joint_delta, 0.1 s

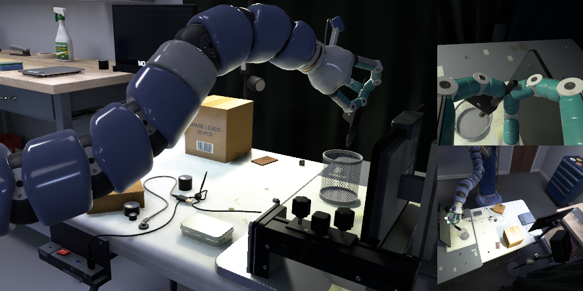R joints -13 18 28 18 18 -24 120, 990 -534 251, 76 -47 -45, -58 -80 -16, 3, tips 0 -14 131, 8 5 130, -3 4 131. Torso joints 418. Camera 173 -734 392, 79 53 -31, 56 -83 2

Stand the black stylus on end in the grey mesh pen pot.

R493500500494484513552497t500513491i488493489m509489491
